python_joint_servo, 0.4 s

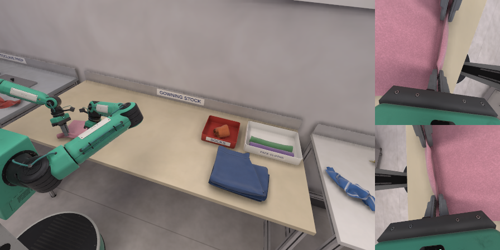R joints 104 28 -116 100 -55 66 -40, 509 -58 31, -33 24 -91, 94 17 -30, 8. L joints 107 37 -119 111 -60 55 -19, 481 86 30, -23 -35 -91, -94 -17 31, 5. Torso joints 530. Base. Camera -225 -852 901, 76 18 -62, 28 -96 7
right.servo_j([1.817, 0.489, -2.018, 1.748, -0.956, 1.148, -0.700])
right.gripper.move(0.008)
left.servo_j([1.866, 0.639, -2.073, 1.945, -1.039, 0.967, -0.324])
left.gripper.move(0.005)
torso.move(0.530)
base.move(0.000, 0.000, 0.000)

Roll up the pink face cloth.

right.servo_j([1.906, 0.541, -2.101, 1.958, -1.229, 0.886, -0.537])
right.gripper.move(0.013)
left.servo_j([1.986, 0.609, -2.190, 2.131, -1.424, 0.782, -0.024])
left.gripper.move(0.020)
